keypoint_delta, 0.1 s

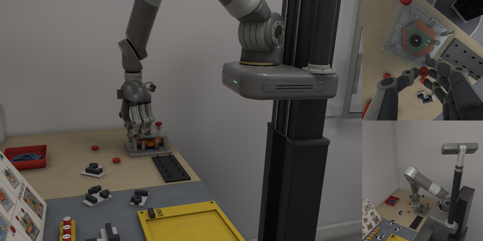R -158 371 1157, 0 100 0, 73 0 -69, 20, tips 0 -20 176, 30 13 176, 0 24 179, -30 14 176. Base. Camera 467, 0 28 96, 100 -2 0

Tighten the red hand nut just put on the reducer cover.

R499500499494500499508500502t500497500i500503500m500503500r500503500 B500500500
